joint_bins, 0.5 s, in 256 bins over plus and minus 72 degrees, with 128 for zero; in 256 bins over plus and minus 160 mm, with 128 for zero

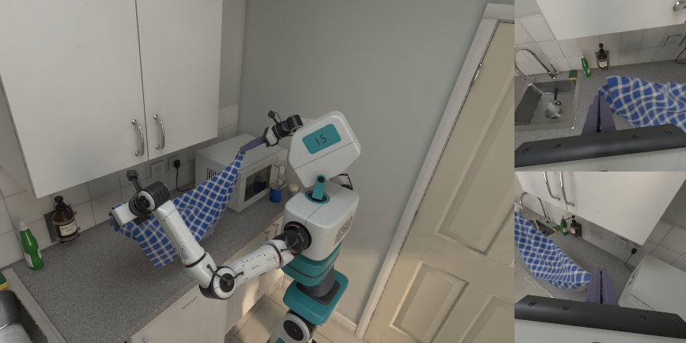R joints 148 28 -94 102 -76 67 53, 456 10 474, 71 39 -59, 48 -88 1, 2. L joints 128 83 -75 75 -96 96 -6, 457 620 406, 72 5 -69, 7 -100 0, 3. Torso joints 396. Camera -302 992 1031, 50 -73 -47, -79 -60 10

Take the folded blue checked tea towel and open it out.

121 130 118 145 114 116 143 7 127 132 120 118 126 109 121 12 128
